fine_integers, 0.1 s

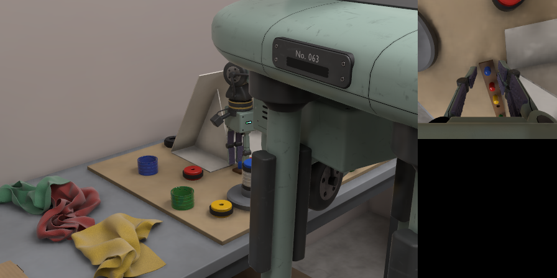R 718 -192 46, 0 0 -100, 100 -4 0, 43. Base. Camera -424 534 613, 82 -45 -35, -49 -87 -2
71805,-19247,4596,-22621,-21798,30,4284,0,0,0

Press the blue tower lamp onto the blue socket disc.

71821,-19253,4234,-22632,-21816,12,2640,-3,10,4
